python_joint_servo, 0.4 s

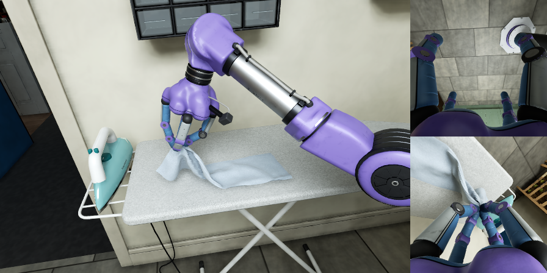R joints 48 -8 72 51 -129 14, 772 -134 1017, 29 20 -94, 73 59 35, 0, tips 0 -9 178, 13 4 178, 1 10 180, -8 1 180. L joints -13 129 122 -81 70 -80, 444 406 1080, 0 0 -100, 0 -100 0, 195, tips 0 110 179, 110 0 179, 0 -110 179, -110 0 179. Camera 360 209 1357, 58 -63 -52, -76 -65 -7
right.servo_j([0.837, -0.134, 1.263, 0.895, -2.248, 0.246])
right.gripper.move(0.000)
right.move_thumb(0.000, -0.009, 0.178)
right.move_index(0.013, 0.004, 0.178)
right.move_middle(0.001, 0.010, 0.180)
right.move_ring(-0.008, 0.001, 0.180)
left.servo_j([-0.222, 2.247, 2.130, -1.419, 1.215, -1.403])
left.gripper.move(0.195)
left.move_thumb(0.000, 0.110, 0.179)
left.move_index(0.110, 0.000, 0.179)
left.move_middle(0.000, -0.110, 0.179)
left.move_ring(-0.110, 0.000, 0.179)

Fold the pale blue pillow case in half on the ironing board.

right.servo_j([0.744, -0.057, 1.484, 0.924, -2.378, 0.763])
right.move_thumb(0.000, 0.021, 0.155)
right.move_index(-0.028, 0.000, 0.143)
right.move_middle(0.000, -0.037, 0.138)
right.move_ring(0.037, 0.000, 0.138)
left.servo_j([-0.223, 2.251, 2.131, -1.417, 1.212, -1.402])
